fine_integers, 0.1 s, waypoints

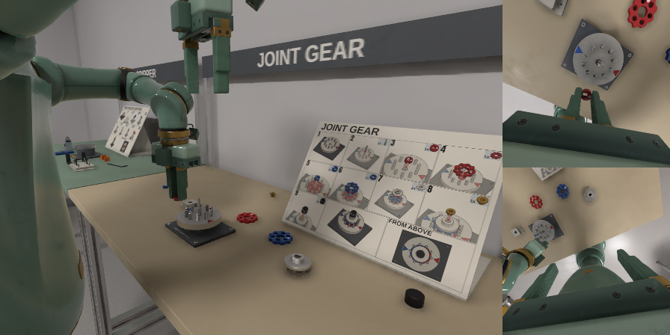R 358 -36 351, 0 0 -100, 0 -100 0, 110. L 358 164 109, 0 0 -100, 46 -89 0, 18. Base. Camera 180 -487 338, 49 84 -24, 86 -50 0
35796,-3595,35099,31411,7,-18,11000,35818,16401,10947,30481,7458,-26,1829,0,0,0

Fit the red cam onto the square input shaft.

35854,-3634,34994,31416,7,-16,11000,37905,16768,11323,30928,5466,56,0,-19,43,0
